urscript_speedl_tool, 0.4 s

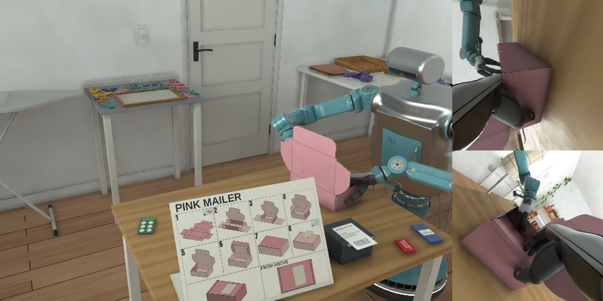R 315 732 1460, 0 92 -38, 57 -31 -76, 40, tips 15 19 124, 21 74 125, 4 74 126. L 448 771 1297, -60 67 -44, 60 1 -80, 3, tips 10 -36 123, 21 -54 124, 4 -55 125. Base. Camera 801, 1 41 91, 100 -1 0

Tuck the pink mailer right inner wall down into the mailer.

speedl(in_tool([0.002, -0.002, 0.006, 0.11, -0.10, -0.03]), a=5) # right
rq_move(150) # right
set_thumb([0.000, 0.000, 0.000]) # right
set_index([0.000, 0.000, 0.000]) # right
set_middle([0.000, 0.000, 0.000]) # right
speedl(in_tool([0.000, 0.000, 0.000, 0.00, 0.00, 0.00]), a=5) # left
rq_move(255) # left
set_thumb([0.000, 0.000, 0.000]) # left
set_index([0.000, 0.000, 0.000]) # left
set_middle([0.000, 0.000, 0.000]) # left
set_base([0.000, 0.000, 0.000])
